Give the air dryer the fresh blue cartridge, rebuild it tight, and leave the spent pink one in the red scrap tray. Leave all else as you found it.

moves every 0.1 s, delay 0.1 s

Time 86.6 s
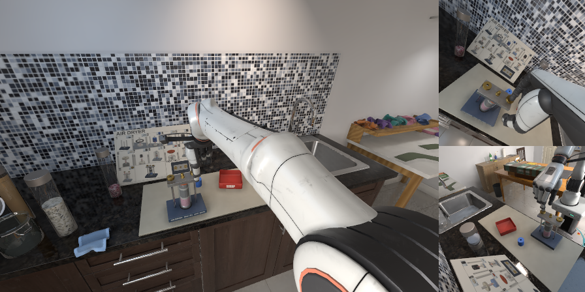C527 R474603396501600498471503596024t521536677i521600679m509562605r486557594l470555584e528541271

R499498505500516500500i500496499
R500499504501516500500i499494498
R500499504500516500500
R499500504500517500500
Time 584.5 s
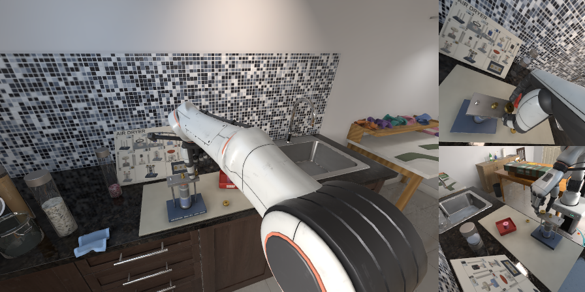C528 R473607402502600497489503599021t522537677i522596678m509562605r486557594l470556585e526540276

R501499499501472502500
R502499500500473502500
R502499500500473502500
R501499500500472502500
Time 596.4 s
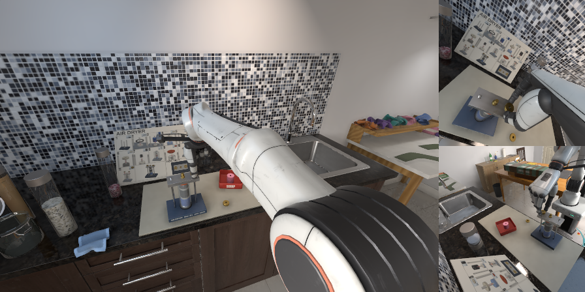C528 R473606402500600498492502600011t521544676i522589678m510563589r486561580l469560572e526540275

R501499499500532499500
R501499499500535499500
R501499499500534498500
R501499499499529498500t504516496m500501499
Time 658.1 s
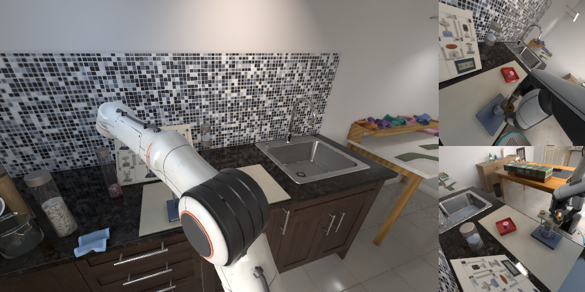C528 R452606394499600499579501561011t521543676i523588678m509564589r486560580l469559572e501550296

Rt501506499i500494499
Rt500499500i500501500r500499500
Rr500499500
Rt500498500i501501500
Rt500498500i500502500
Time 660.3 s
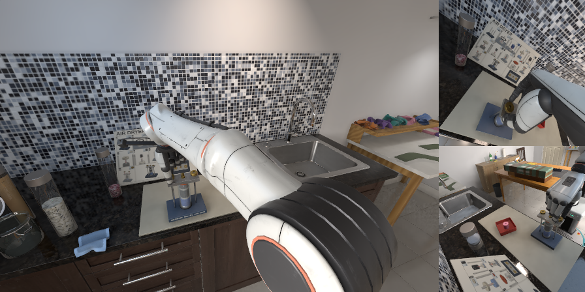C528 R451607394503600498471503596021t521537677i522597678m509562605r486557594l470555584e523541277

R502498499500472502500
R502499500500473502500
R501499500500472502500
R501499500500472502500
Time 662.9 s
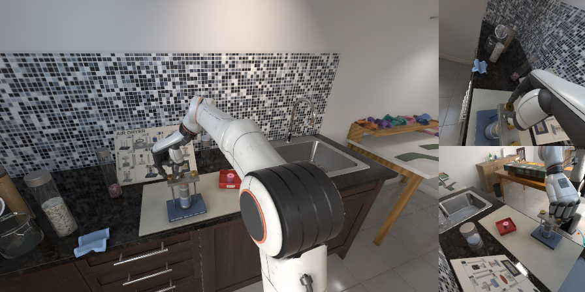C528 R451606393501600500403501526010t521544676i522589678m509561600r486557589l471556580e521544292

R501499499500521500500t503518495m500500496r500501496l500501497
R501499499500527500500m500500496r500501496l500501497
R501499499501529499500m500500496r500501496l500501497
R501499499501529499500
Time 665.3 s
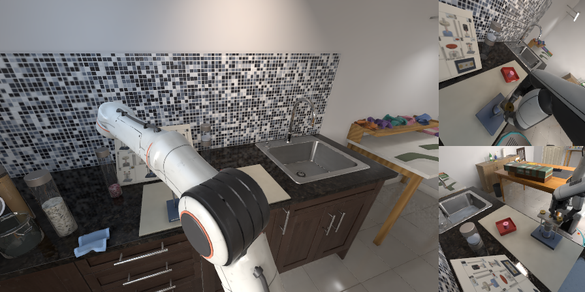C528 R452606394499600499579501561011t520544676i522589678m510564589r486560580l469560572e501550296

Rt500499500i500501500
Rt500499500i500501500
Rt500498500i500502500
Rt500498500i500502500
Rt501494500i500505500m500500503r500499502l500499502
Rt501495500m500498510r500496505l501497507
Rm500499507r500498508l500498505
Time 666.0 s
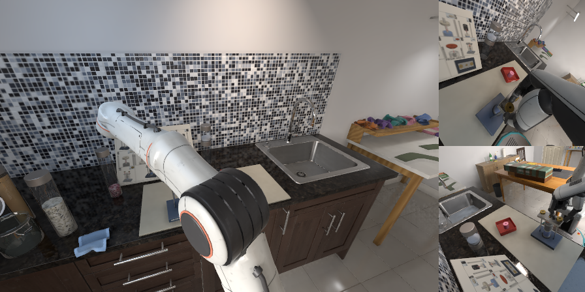C527 R452601393499600499579501562020t520538676i522595678m510563592r486559582l469559575e501545295

Rm499499506r500499505l501498507
R502499499500499500500m499500503r500500503l500500504
R502499499500495500500r500500503l500500502
R501499499500488500500t501500500m500500503l500500502
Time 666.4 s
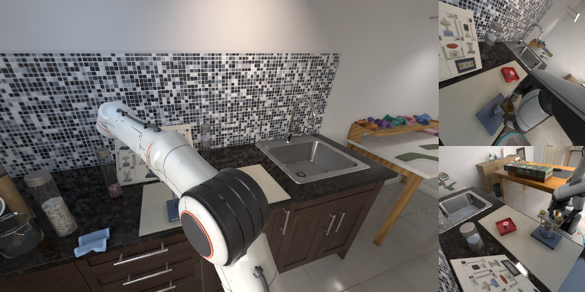C527 R452601393500600498577501564021t521537676i522597678m509562599r486557588l469557581e502545294

R501498499500479501500m500500503r500500503l501500502
R502498499500471501500m500500503r500500503
R503498498500464501500m500500503r500500503l501499502
R502498498501459501500m500500503r500500503
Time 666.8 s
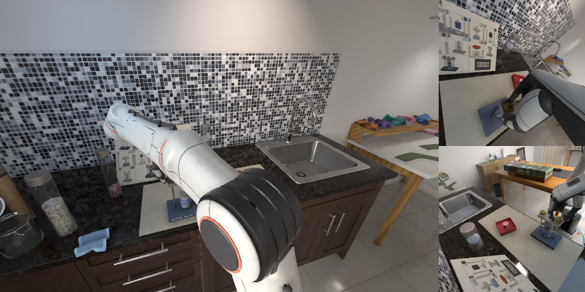C527 R452602393501600497550502586021t521537676i522597678m509561601r486557592l470557583e508541288

R501498498501458502500m500500503
R501498498501460502500m500501503l500499501
R502498499501464502500
R502498499501468502500
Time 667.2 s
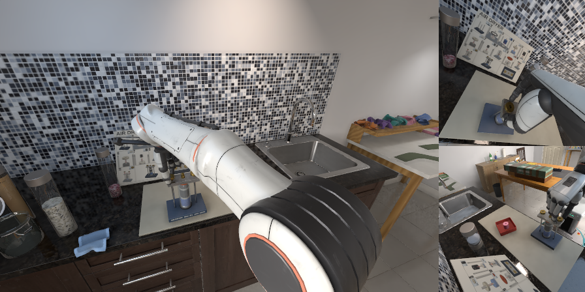C528 R451607394502600497490503599021t521537676i522597678m509561605r486557594l470555584e520541279

R502498499501470502500
R501498499501471502500
R501499500500472502500
R501499500500473502500
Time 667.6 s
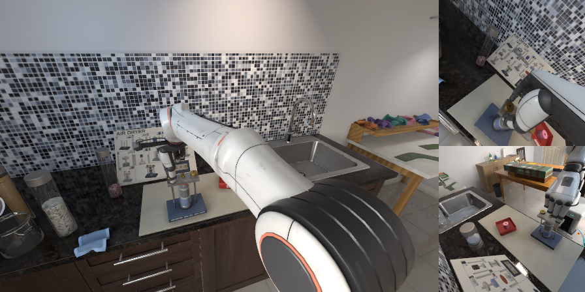C528 R451606393503600499447502585021t521537676i522597678m509562605r486557594l470555585e524541278

R501498500500473502500
R501498499500472502500
R502499499499471501500
R502499499499470501500
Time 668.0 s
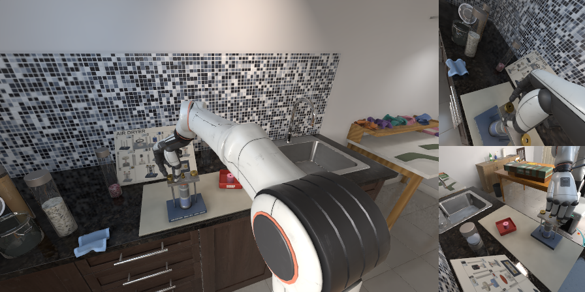C528 R451606393503600501414502550021t521537676i522597678m509562605r486557594l470555585e523542285

R501500499499474501500
R500500499499482501500
R501499499499490501500
hold
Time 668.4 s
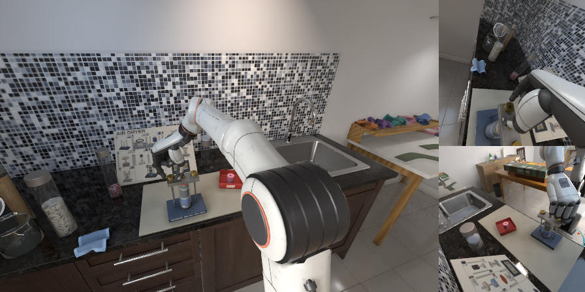C528 R451606393502600501403501523021t521537676i522597678m509562605r486557594l470555585e521544293

hold
R501499499499500500500
hold
hold
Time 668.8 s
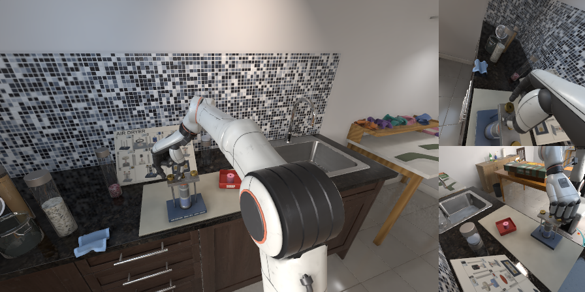C528 R451606393501600500403501523021t521537676i522597678m509562605r486557594l470555585e521544293

Rt500504500i500495500
hold
Ri500494500
Rt500503500i500494500
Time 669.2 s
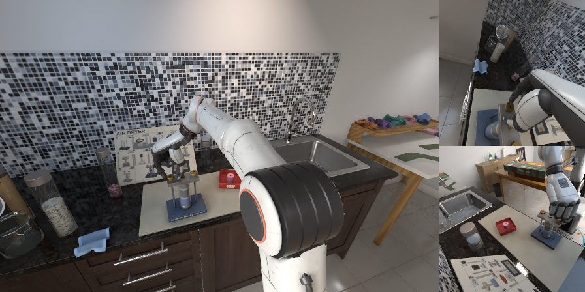C528 R451606393501600500403501523015t522540676i522592678m509562605r486557594l470555585e521545293

Rt500503500i500494500
Rt500503500i500499499
Rt500503500
Ri501493498
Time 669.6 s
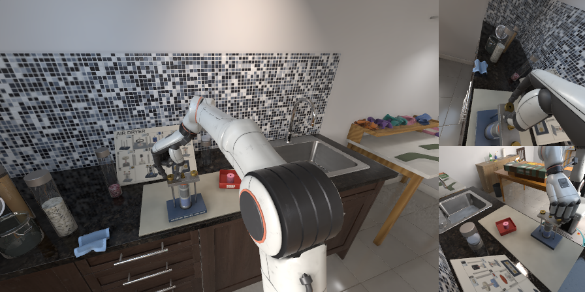C528 R452606393501600500403501523012t522543677i522591678m509562606r486557594l470555585e521545293

Rt500508498i501485497m500500496r500500496l501501497
Rt501514496i503479495m500499495l501501496
R501499499500502500500t501516495i503479494r500500496
R501499499500506500500m500500495r500500496l501501496
R502499498500513500500i503481494r500500496
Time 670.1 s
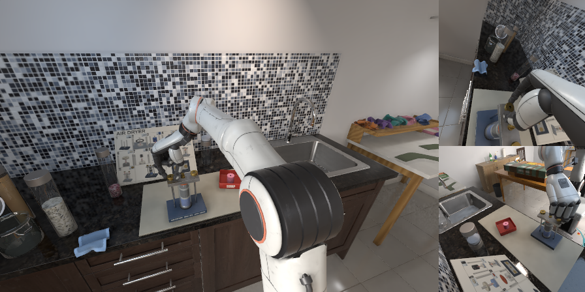C528 R451606393501600500403501524010t522543676i522588678m509562601r486557590l470556581e521544293

R502499499501521500500i503482494m500500496r500500496l501501497
R502499499501526500500m500500496r499501496l500501497
R502499499501528499500
R502499499501529499500t503516496m500500496r499501496l500501497
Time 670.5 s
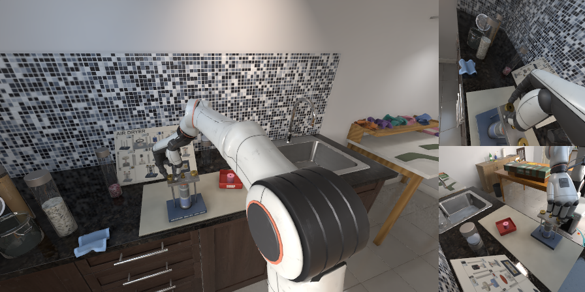C528 R451606393501600499414501550010t520543676i522588678m509562597r486557586l470557577e523542286

R502499499501529500500m500500496r500501496l500501497
R502499499501528500500
R502499499501527499500t503516496m500501497r500502498l500501498
R502499499501528499500
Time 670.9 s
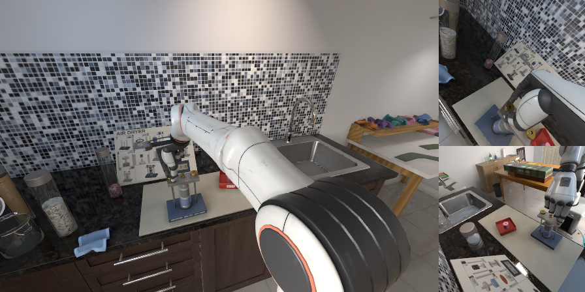C528 R451606394500600498443502582010t521544676i522588678m510562592r486558581l469559574e524541278

R502499499501529499500
R502499499500530499500m500501499r499502499
R501499499500532498500
R501499499500535498500
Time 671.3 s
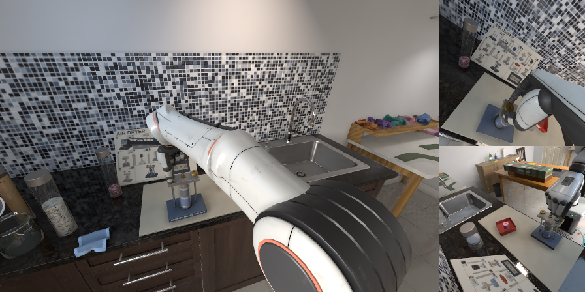C528 R452606394499600498490502599011t522544676i522588678m510564590r486560580l469560573e521541278

R501499499500536499500
R501499499500536499500
R501499499500537498500
R501499499499535498500
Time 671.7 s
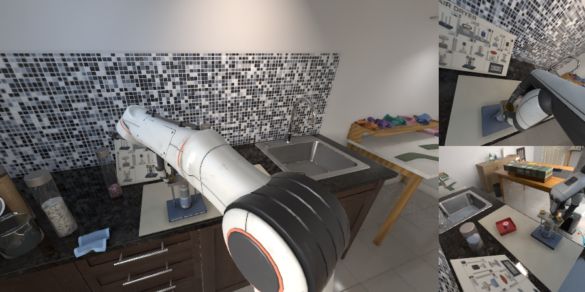C528 R452606394498600499544502590011t522543676i522588678m510564589r485561580l469560572e511544286

R501499499499530499500
R501499499499523499500
R501499499499515499500
R501499499499508499500
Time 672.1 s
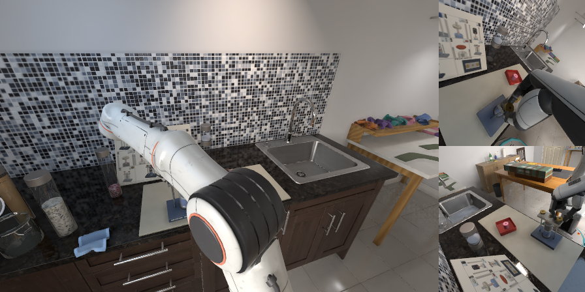C528 R452606394498600499576502565011t521543676i522587678m510564589r485561580l469560572e503549294

R501499499t504517495i502483495
hold
hold
Rt502511497i502487497
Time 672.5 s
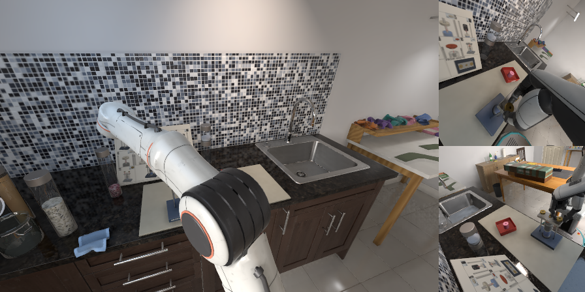C528 R452606394499600499579501562011t522544676i522588678m510564589r485561580l469560572e501550296

Rt500503499i501496499
Rt499499500i501500500
Rt500498500i500501499
Rt500498500i500501499
Rt500498500i499502500
Rt500495500i499507500m500500503r500499502l500499502
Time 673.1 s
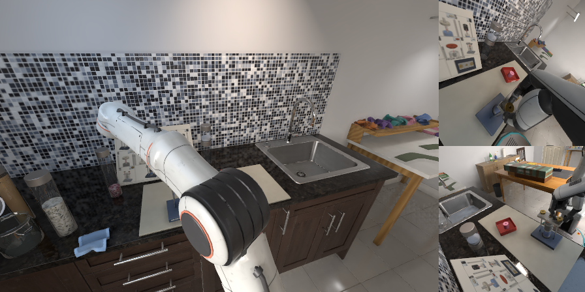C528 R452606394499600499579501562015t521541676i522591678m510564589r485561580l469560572e501550296

Rt500496500m500497506r501496505l501497504
Ri500504499m500496508r500497509l501497508
Rm499500507r500499505l501499505
R501499499500499500500i500499500m499500505r500500503l500499503
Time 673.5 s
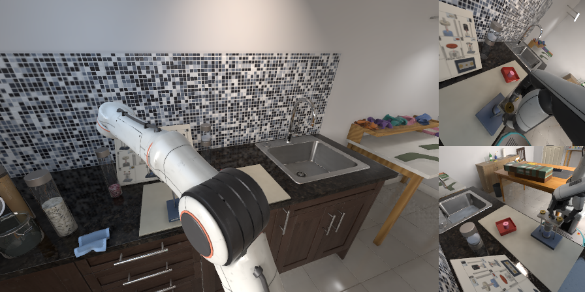C527 R452601393499600499579501562020t521537676i522597678m510561596r486557586l469556578e501545295

R501499499500495500500m500500504r500500503l500500502
R502499499500490500500m500500503
R502498499500481501500m500500503r500500503l501500502
R502498499500471501500m500500503r500500503l501500502
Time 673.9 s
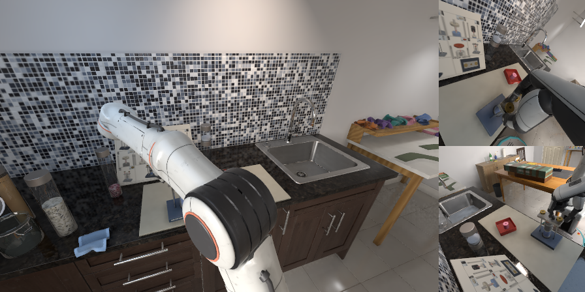C527 R452602393500600498571501571021t521537676i522597678m509561601r486558590l469556581e503544293

R502498498501464501500m500500503r500500503l501500502
R501498498501460501500m500501503l500500502
R501498498501458501500l500499502
R502498499501460502500
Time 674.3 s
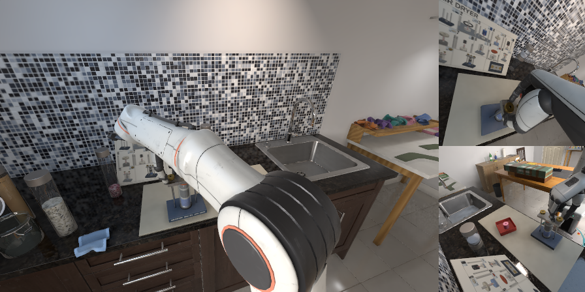C528 R452607394502600497522502597021t521537676i522596678m509561604r486558593l470556584e515543284

R502498499501463502500
R502498499501467502500
R501498499500470502500
R501498499500472502500
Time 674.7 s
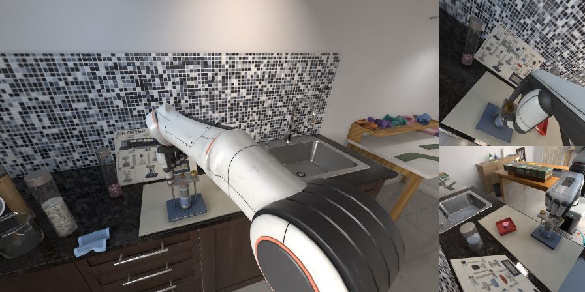C528 R451606394503600498463503593021t521537676i522596678m509562605r486558593l470555585e523541278

R502499499500472502500
R502499500500472502500
R501498500500473502500
R501498499500473502500
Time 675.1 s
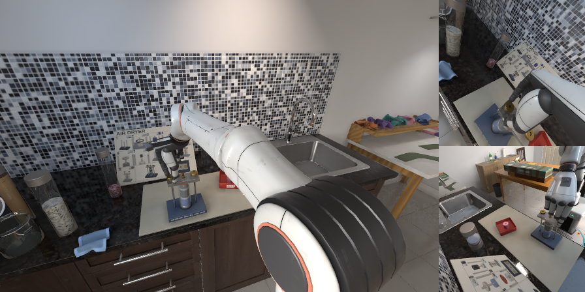C528 R451606394503600499431502572021t521537676i522596678m509562605r486558593l470555585e524541280

R501499499500472501500
R501500499499470501500
R501500499499473501500
R501499499499481501500
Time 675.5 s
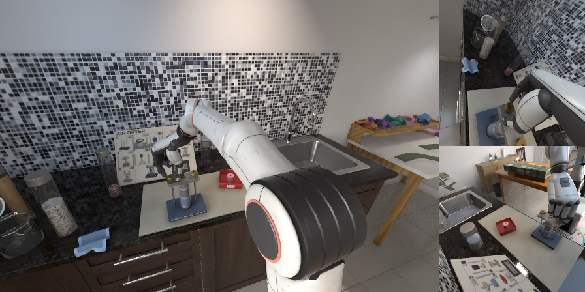C528 R451606393502600501405502532021t521537676i522596678m509562605r486558593l470555585e522543290

R501499499499489501500
hold
R501499499499499500500
hold
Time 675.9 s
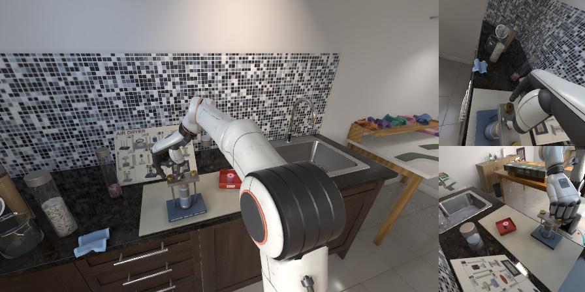C528 R451606393502600501403501523021t521537676i522596678m509562605r486558593l470555585e521544293

hold
Rt500504500i500495500
hold
Ri500495500
Rt500503500i500495500
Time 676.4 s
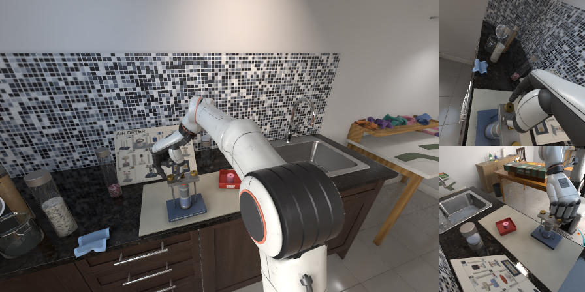C528 R451606393502600500403502523016t521540676i522592678m509562605r486558593l470555585e521544293

Rt500503500i500495500
Ri500499500
Rt500499500i500498499
Rt500505499i501492498m500500499r500500499l501500499
Rt501512497i502485496m500499495r500500496l501501496
R501499499t501517496i503481495
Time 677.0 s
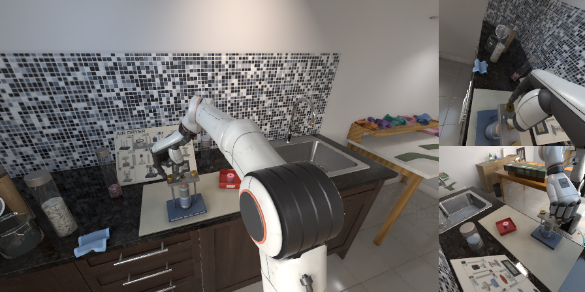C528 R451606393502600500403502523013t522542676i522590678m509562605r486558593l470555585e521544293

R501499499500502500500m500500495r500500496l501501496
R502499499500505500500m500500495r500500496l501501496
R502499499500511500500t501516495r500501496
R502499500500520500500m500500496r500501496l500501497
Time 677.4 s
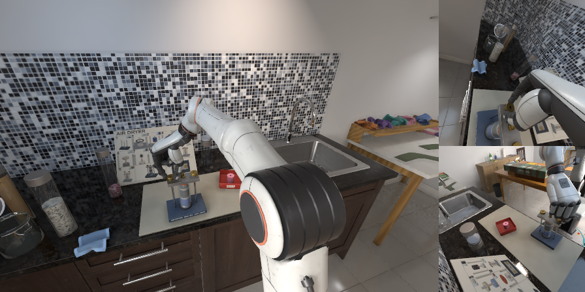C528 R451606393502600500404502528010t521543676i523588678m509562598r486558587l471557579e521544291

R502499500501526500500m500500496r500501496l500500497
R502499500501529500500
R502499499501529500500t502516496i502482494m500500496r500501496l500501497
R502499499501529499500
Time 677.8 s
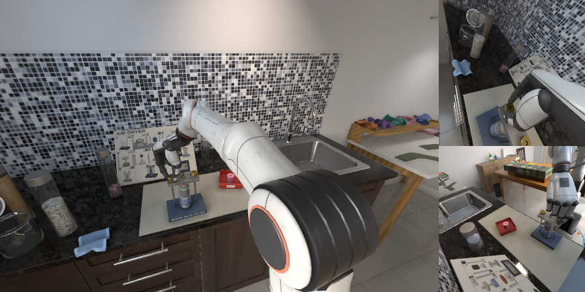C528 R451606393501600498423502563010t521543676i523588678m510562593r486558583l470557575e524541282

R502499499501529499500m500501497r499501497l500501498
R502499500501528499500t502515496m500502498r499502498l500501498
R503499499501528499500
R503499499501528499500
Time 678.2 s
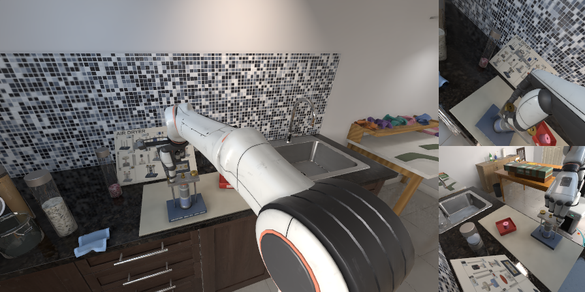C528 R451606394500600498457502590011t522544676i522588678m510563590r486560580l469559572e524540277

R502499499501530499500
R502499499500533498500
R502499499500535498500
R502499499500536498500
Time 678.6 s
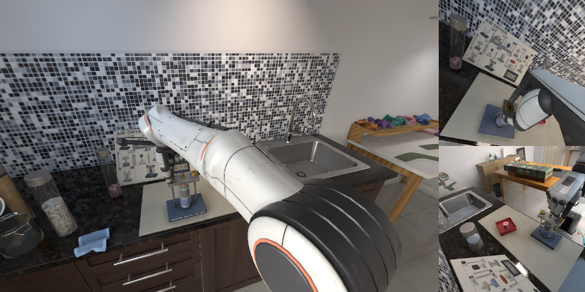C528 R451606394499600498497502600011t522544676i522588678m510564590r486561579l469559572e521541278

R502499499500536498500
R502499499499536499500
R501499499499534499500
R501500499499530498500
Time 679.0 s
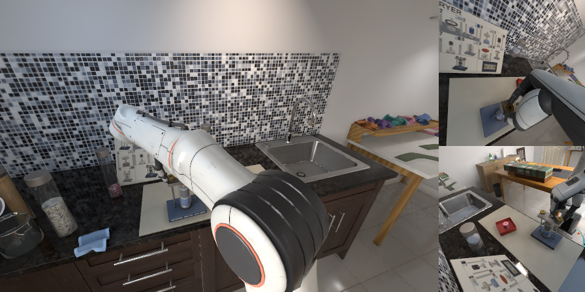C527 R452601393498600499550502587011t523543676i522588678m510564589r486561579l469559572e511539286

R501500499499522498500
R502499499499514499500
R502499499499508500500
hold
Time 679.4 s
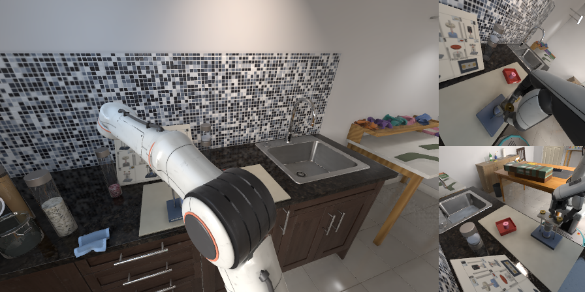C527 R452601393499600500577501564011t522543676i522588678m510564589r486561579l469559572e502544294

hold
Rt500511497i502488496
Rt500503499i500496499
Rt500499500i500501500
Rt500499500i500501500
Rt500498500i500502500
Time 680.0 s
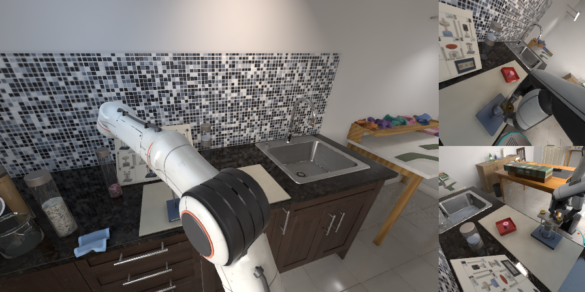C528 R452606394499600499579502561014t522542676i522589678m510564590r486561579l469559572e502550295

Rt500498500i500502500
Rt500495500i500506500m500500503r500499502l500499502
R501499499t499496500m500497506r500499505l500498505
Ri499504500m499498510r500498505l501497508
Rm499500509r500498509l501499506
